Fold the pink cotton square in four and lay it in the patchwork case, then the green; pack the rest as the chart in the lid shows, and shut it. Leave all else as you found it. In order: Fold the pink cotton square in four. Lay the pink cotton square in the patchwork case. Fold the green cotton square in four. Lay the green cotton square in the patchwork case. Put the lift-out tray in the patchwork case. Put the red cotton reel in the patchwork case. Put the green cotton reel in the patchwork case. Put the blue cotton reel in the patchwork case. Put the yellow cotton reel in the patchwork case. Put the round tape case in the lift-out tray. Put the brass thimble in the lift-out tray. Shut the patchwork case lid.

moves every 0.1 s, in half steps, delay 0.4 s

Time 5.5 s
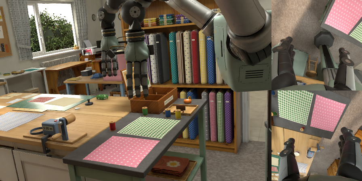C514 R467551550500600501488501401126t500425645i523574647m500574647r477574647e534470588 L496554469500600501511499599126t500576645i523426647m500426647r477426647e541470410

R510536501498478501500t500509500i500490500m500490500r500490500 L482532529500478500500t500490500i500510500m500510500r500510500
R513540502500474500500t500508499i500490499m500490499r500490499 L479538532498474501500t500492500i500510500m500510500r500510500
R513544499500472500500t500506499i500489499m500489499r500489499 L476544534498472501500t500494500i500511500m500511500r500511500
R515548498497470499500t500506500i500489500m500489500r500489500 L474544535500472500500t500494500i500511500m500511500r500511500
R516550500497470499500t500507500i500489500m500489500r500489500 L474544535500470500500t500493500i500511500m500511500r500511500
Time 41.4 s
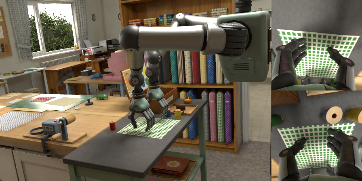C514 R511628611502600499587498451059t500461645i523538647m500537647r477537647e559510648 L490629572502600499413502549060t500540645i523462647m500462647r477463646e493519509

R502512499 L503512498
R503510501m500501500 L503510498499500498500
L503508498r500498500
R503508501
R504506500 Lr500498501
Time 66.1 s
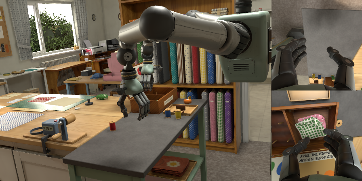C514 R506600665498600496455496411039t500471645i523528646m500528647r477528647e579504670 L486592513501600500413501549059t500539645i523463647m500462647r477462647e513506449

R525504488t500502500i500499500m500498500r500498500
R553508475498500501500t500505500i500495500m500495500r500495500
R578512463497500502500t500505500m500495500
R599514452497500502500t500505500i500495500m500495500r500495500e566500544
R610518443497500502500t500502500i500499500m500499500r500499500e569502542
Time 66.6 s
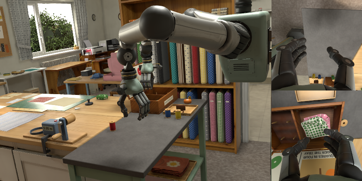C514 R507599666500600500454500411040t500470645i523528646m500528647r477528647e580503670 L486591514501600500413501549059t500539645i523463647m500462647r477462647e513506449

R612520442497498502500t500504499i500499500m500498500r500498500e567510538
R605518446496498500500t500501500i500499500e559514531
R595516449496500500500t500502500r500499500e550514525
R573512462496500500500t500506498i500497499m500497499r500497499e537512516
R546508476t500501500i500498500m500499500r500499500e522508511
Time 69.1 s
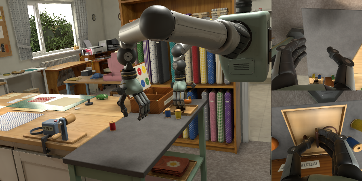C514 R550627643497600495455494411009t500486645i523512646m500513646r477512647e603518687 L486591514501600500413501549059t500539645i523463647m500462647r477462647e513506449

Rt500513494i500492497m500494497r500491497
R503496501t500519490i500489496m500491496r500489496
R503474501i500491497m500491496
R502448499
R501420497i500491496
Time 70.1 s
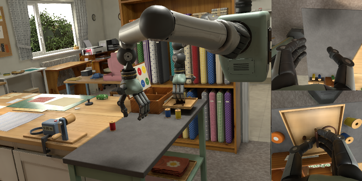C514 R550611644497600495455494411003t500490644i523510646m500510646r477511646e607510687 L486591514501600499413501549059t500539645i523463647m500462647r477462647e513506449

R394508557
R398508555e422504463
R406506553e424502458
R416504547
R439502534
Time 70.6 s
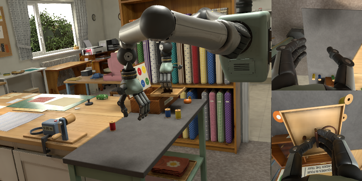C514 R528600655498600494455494411003t500490644i523510646m500510646r477511646e596505681 L485591514501600499413501549059t500539645i523463647m500462647r477462647e513506449

R462502521
R484500511
hold
hold
hold
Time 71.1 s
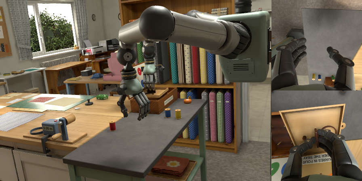C514 R507602665498600494455494411003t500490644i523510646m500510646r477511646e581506672 L486591514501600500413501549059t500539645i523463647m500462647r477462647e513506449

R503498501501500502500
R504502503501502511500
R505506502503504517500
R505506502502504515500
R504506500
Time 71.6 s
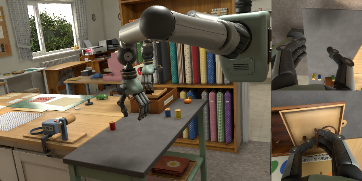C514 R506602666497600495455494411003t500490644i523510646m500510646r477511646e580506672 L486591514501600500413501549059t500539645i523463647m500462647r477462647e513506449

R504508500499500503500
R502510499
R503506496
R506502494
R508502493
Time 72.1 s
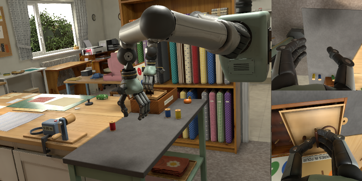C514 R507604666487599496453491412003t500490644i523510646m500510646r477511646e587508677 L486591514501600499413501549059t500539645i523463647m500462647r477462647e513506449

R506502494499500498500
R503504498497500495500
R500508500496500493500
R500510500496500493500
R500510500
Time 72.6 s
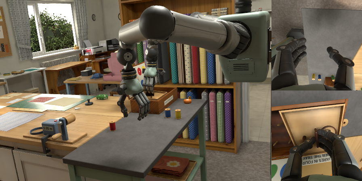C514 R507606665488599496453490412003t500490644i523510646m500510646r477511646e587509677 L486591514501600499413501549059t500539645i523463647m500462647r477462647e513506449

R501508502499500498500
R504508503498500497500
R504508503
R501510502499500498500
R501510502
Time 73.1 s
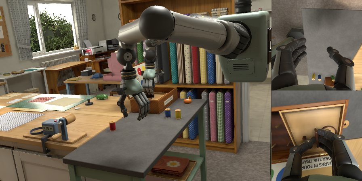C514 R507609665493599493453490412003t500490644i523510646m500510646r477511646e583511675 L486591514501600499413501549059t500539645i523463647m500462647r477462647e513506449

R503508501
R503508501
R503508501
R503508501
R503508501
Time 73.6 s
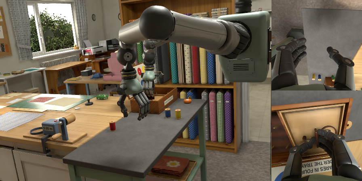C514 R507612666495600492453490412003t500490644i523510646m500510646r477511646e581513674 L486591514501600500413501549059t500539645i523463647m500462647r477462647e513506449

R503510501
R504510503t500516492i500491497r500490496
R504508503
hold
hold
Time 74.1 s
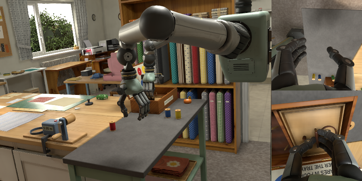C514 R507615666495600492453490412002t500490644i523510646m500510646r477511646e581515674 L486591514501600500413501549059t500539645i523463647m500462647r477462647e513506449

hold
R504502503t500511495i500494498m500493497r500493497
Rt500503498i500498499m500498499r500498499
Rt500499500i500501500m500501500r500501500
hold
Rt500499500
Rt500499500i500501500m500501500r500501500
Rt500496500i500503500m500503500r500503500
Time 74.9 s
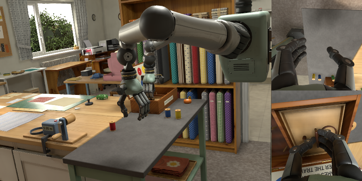C514 R506616666495600492453490412005t500489644i523511647m500512646r477512646e580516674 L486591514501600500413501549059t500539645i523463647m500462647r477462647e513506449

Rt500496500i500504499m500504499r500504499
Rt500497500
Rt500497500i500502500m500501500r500501500
R502492499
R501470497r500499501
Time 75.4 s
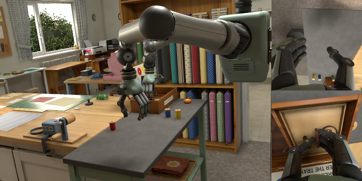C514 R507617666495600492453490412011t500486644i523514647m500515646r477515646e581516674 L486591514501600500413501549059t500539645i523463647m500462647r477462647e513506449

R499448494500504500500t500496500i500502500m500502500r500502500
R491440484501518497500t500493500i500506500m500506500r500506500e486470483
R485448474503532494500t500490500i500509500m500509500r500509500e476474474
R480464468506544494500t500488500i500511500m500511500r500511500e467488470
R480480468504546495500i500509500m500509500
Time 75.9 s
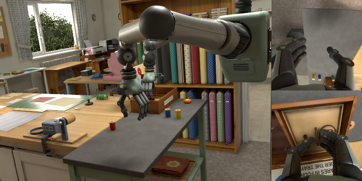C514 R506611666494600492452490413016t500483644i523517647m500516646r477517646e581513674 L486591514501600499413501549059t500539645i523463647m500462647r477462647e513506449

R484490475503536496500r500505500
R491494484503524496500
hold
R503500498500504500500
hold
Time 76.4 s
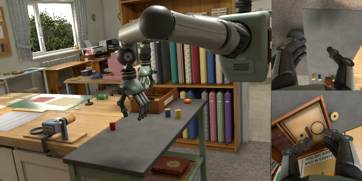C514 R501602658497600497424496435041t500470645i523529647m500529646r477529646e575509668 L485592514501600500413501549059t500539645i523463647m500462647r477462647e513506449

hold
B500500501
B500501509
B501502524
B501504540
B501505552
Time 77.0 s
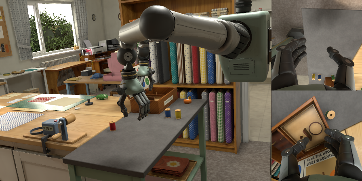C514 R501602657498600498420497440043t500469644i523530647m500530646r477529646e574510667 L486591514501600500413501549059t500539645i523463647m500462647r477462647e513506449

B501506561
R503496496 B501506568
B501507569
B502506567
B502505561
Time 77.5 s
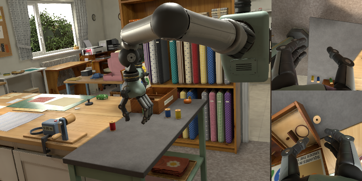C514 R485602639498600497429497429043t500469644i523530647m500530646r477529646e554510656 L490591494501600499407501537059t500539645i523463647m500462647r477462647e529506431

B501505553
B500504540
B500502525
B500501510
hold
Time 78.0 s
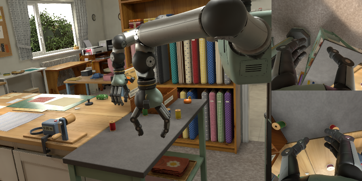C514 R465602598499600497449497414043t500469644i523530647m500530646r477529646e527510634 L505592460501600500401501513059t500539645i523463647m500462647r477462647e557506409

hold
hold
hold
hold
hold
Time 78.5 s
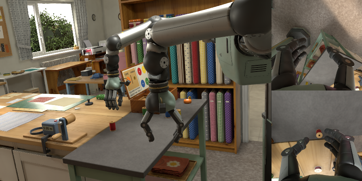C514 R461602588499600497454497411043t500469644i523530647m500530646r477529646e523510629 L510591452501600500400501507059t500539645i523463647m500462647r477462647e563506406

hold
R500500504
R487510510
R473518513
R471520514
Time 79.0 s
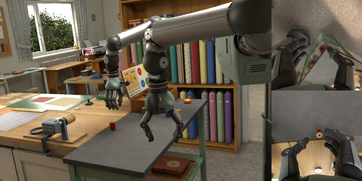C514 R461602588499600497455497411043t500469644i523530647m500530646r477529646e523510629 L510591452501600500400501507059t500539645i523463647m500462647r477462647e563506406

R477516513
R489508509
R497502504499502503500
R504498503
hold
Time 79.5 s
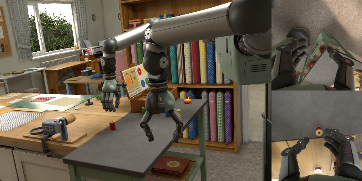C514 R455606590499600497454497411043t500469644i523530647m500530646r477529646e521513624 L510592452501600500400501507059t500539645i523463647m500462647r477462647e563506406

R503500501
R500520496
R498540492
R498552492
R498556497
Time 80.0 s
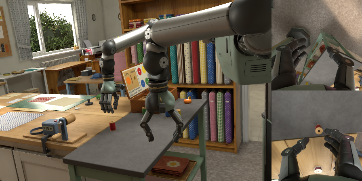C514 R454607591498600497454496411043t500469644i523530647m500530646r477529646e521514625 L510591452501600500400501507059t500539645i523463647m500462647r477462647e563506406

R500548500
R503536501t500501500i500498500m500499500r500499500
R504518503t500504500i500495500m500495500r500496500
Rt500508500i500492500m500492500r500492500
R504498503t500509500i500495500m500494500r500491500
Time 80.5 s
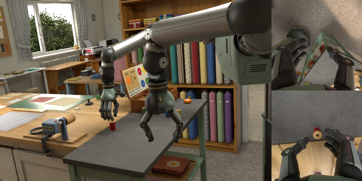C514 R453619589498600497454496411043t500469644i523530647m500530646r477529646e519522621 L510592452501600500400501507059t500539645i523463647m500462647r477462647e563506406

Rt500504500i500495500m500495500r500496500
Rt500504500i500495500m500495500r500496500
Rt500501500i500498500m500499500r500499500
Rt500506498i500498499m500498499r500498499
Rt500509497i500497498m500496498r500496499
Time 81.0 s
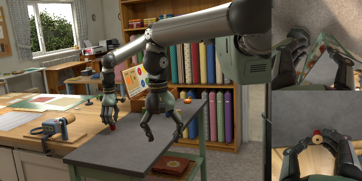C514 R453623589498600496454496411029t500476644i523523647m500523646r477522646e519524621 L510591452501600500400501507059t500539645i523463647m500462647r477462647e563506406

Rt500509497m500495498
R504494503i500497499m500493498
R503476501m500491498r500498500
R504454503500498500500t500505499
R510428513500494500500t500506499m500490498e508450510
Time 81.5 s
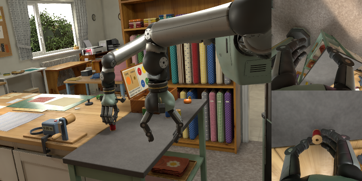C514 R453623589498600496454496411025t500480644i523519645m500523646r477518645e519524621 L510591452501600500400501507059t500539645i523463647m500462647r477462647e563506406

R518412529500486500500i500499501r500499500e516442528
R534416557500472500500i500498500e527442552
R546434575500458500500m500490497r500499500
R548444581500456500500i500499500m500492498
R544452574499460498500t500504499
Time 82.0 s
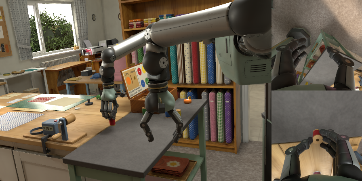C514 R454611591498600497457496410024t500481644i523516645m500523647r477515645e521514626 L510592452501600500400501507059t500539645i523463647m500462647r477462647e563506406

R531466551501470497500t500503500i500501501m500493499r500501501
R522478531502482499500t500502500i500502501
R512490514500492500500t500502500m500494499r500502501
R505496504t500501499i500502500
Rm500495498r500502500
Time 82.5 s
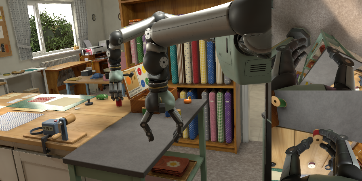C514 R465594610499600496491496400024t500481644i523515645m500523647r477515645e532502643 L510591453501600500400501507059t500539645i523463647m500462647r477462647e563506406

Rt500501500m500496499
Rt500501500i500502501 B500500499
Rt500503500i500500501m500495499 B499497492
Rt500504499r500499500 B498491478
R503500505500500500500i500499500 B496485463
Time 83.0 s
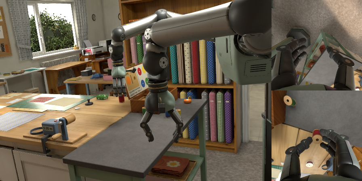C514 R466593612500600496497496400025t500479645i523517646m500522647r477517646e533501645 L510591452501600500400501507059t500539645i523463647m500462647r477462647e563506406

Rt500503499 B494481449
Rt500502499m500496499 B493477439
Rr500501500 B492474432
Ri500501500 B491474432
Rt500501500 B491475432
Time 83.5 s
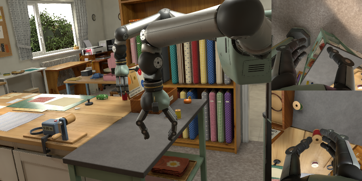C514 R474593628500600497489497401025t500479645i523518647m500522647r477517646e546501658 L504592465501600500401501515059t500539645i523463647m500462647r477462647e551506418

B492477437
Rt500502500 B494480447
Rt500503499 B496484459
B497490473
Rt500502499 B499496489
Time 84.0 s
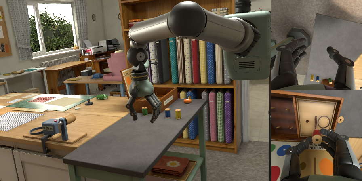C514 R507593676499600497464497407026t500478645i523518647m500522647r477518646e585501686 L495591511501600499408501539059t500539645i523463647m500462647r477462647e528506453

hold
hold
Rt500503499i500499500m500496499
Rt500504499m500495499r500499500
hold
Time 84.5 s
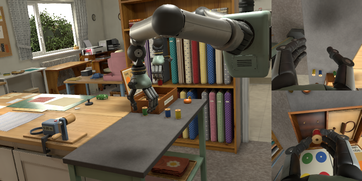C514 R525593694498600497454496411026t500478645i523519647m500521647r477518646e598501694 L495591531501600499413501549059t500539645i523463647m500462647r477462647e522506466

hold
Rm500496499
Rt500503500
Rt500502500r500501500
R500500500i500501500
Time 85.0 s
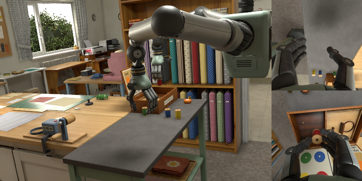C514 R524593693498600497454497411025t500479645i523518647m500521647r477517646e598501693 L495591530501600499413501549059t500539645i523463647m500462647r477462647e522506465

R488504507t500502499m500497499
R471510514
R454516521
R446520523
R458516519
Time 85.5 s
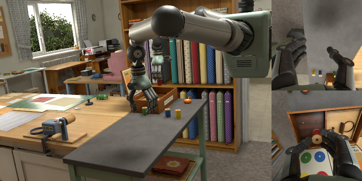C514 R524593693498600497454497411025t500478645i523518647m500521647r477517646e597502693 L495591530501600500413501549059t500539645i523463647m500462647r477462647e522506465

R473510513m500496499
R490504508i500499500m500495499
R501498502t500503499
Rm500496499
hold
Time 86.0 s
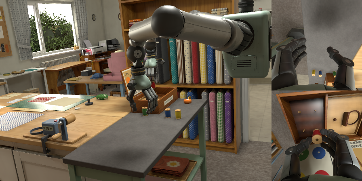C514 R511597698499600497454496411026t500478645i523519647m500522647r477518646e584507684 L494592530501600499413501549059t500539645i523463647m500462647r477462647e522506465

R503504501t500502500
R504522500
R506540499i500501500
R506546499m500497499
R506542499
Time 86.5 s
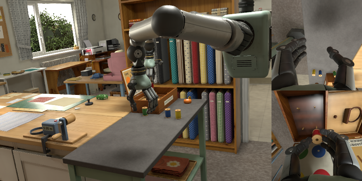C514 R510598699498600497454497411025t500478645i523518647m500521647r477518646e583508684 L495591530501600500413501549059t500539645i523463647m500462647r477462647e522506465

R504538500t500502499
R503536498
R503534498
R503528498
R504516500
